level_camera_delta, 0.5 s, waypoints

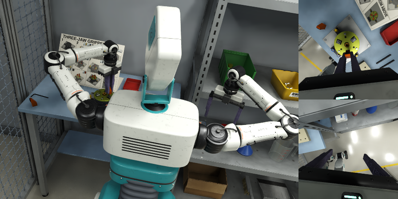R 448 787 997, 0 100 0, 88 0 -47, 128. L -123 837 1222, 0 100 0, 62 0 79, 17. Base. Camera 969, 7 58 81, 99 -12 0

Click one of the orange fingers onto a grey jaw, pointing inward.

R500500500 L502503499501499501483 B500500500
